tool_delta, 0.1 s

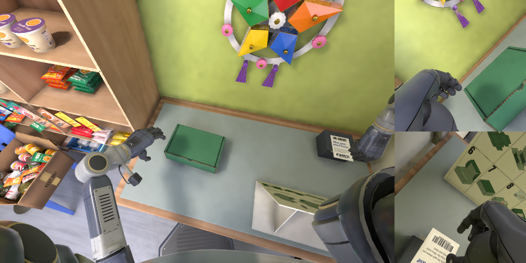R 620 614 302, 8 95 30, -25 31 -92, 23, tips 15 19 124, 15 72 125, 6 44 75, -10 40 66, -21 39 59. L -159 583 302, 19 94 28, -52 34 -78, 78, tips 15 0 124, 21 -94 125, 4 -93 125, -13 -94 122, -28 -95 107. Base. Head -6 57. Camera 1607, 0 84 54, 100 0 0

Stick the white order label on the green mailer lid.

R500509526500500500487t501511498i502485497m500500497r500500498l500501498 L500500500500500500499t500500500i500499500m500500500r500500500l500500500 B500500500
